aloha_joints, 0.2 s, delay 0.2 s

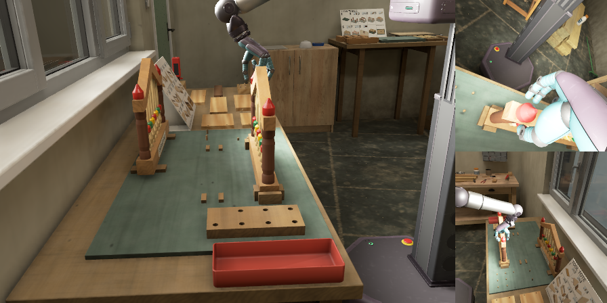R joints 37 90 62 56 120 -94 26, 561 -114 264, 11 -1 -99, -97 21 -11, 45, tips 15 17 124, 24 77 126, 6 77 125, -10 40 66, -21 39 60. Torso joints 927. Base. Camera 678 1236 510, -1 -94 -35, -100 2 -3
[0.644, 1.577, 1.087, 0.981, 2.103, -1.643, 0.447, 0.46, 0.015, 0.017, 0.124, 0.024, 0.077, 0.126, 0.006, 0.077, 0.125, -0.010, 0.040, 0.066, -0.021, 0.039, 0.060, 0.927, 0.000, 0.000, 0.000]

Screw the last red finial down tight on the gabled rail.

[0.592, 1.473, 0.979, 1.243, 1.742, -1.572, -0.256, 0.47, 0.015, 0.017, 0.125, 0.024, 0.077, 0.126, 0.006, 0.077, 0.125, -0.010, 0.040, 0.065, -0.021, 0.039, 0.059, 0.927, 0.000, 0.000, 0.000]
